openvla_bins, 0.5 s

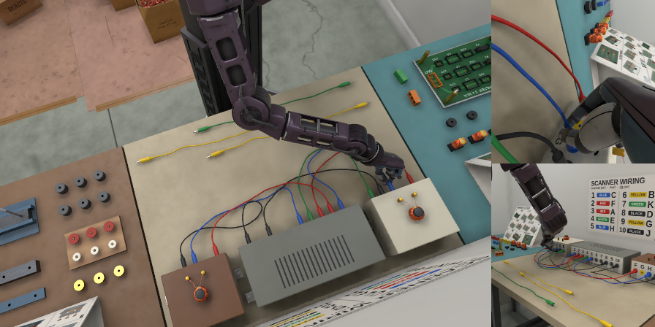R 396 48 954, 24 82 52, 94 -33 8, 0, tips 14 32 104, 14 46 105, 6 38 53, -8 36 48, -18 35 43. Base. Camera 965, -5 -36 -93

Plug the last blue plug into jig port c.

127 125 129 128 128 128 0 128 128 128 128 128 128 128 128 128 128 128 128 128 128 128 128 128 128
